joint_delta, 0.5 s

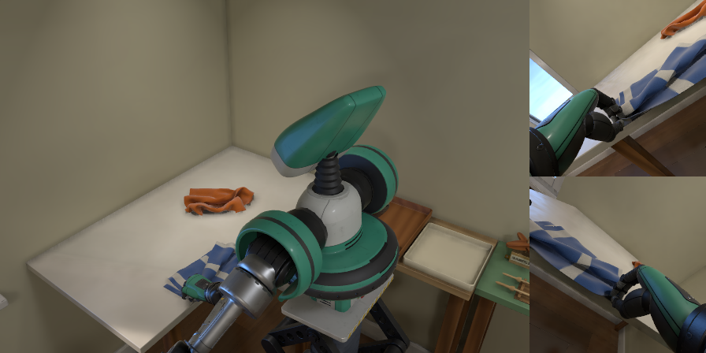R joints 15 46 -66 130 -33 -71 79, 377 -80 17, 41 2 -91, 91 5 41, 0, tips 16 44 122, 23 55 124, 6 55 124, -10 43 56, -22 42 51. L joints 17 64 -66 135 -30 -64 90, 377 156 20, 41 -3 -91, -91 4 -41, 0, tips 15 -43 122, 23 -56 124, 6 -54 123, -10 -43 56, -22 -42 51. Torso joints 275. Base. Camera -424 848 1072, 52 -68 -51, -79 -61 0

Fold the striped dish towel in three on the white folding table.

R543505528553585455445500t501506498i499496499m500496498r500500500l500500500 L537512533550592468439500t501493497i499505498m500502499r500500500l500500500 B500500500
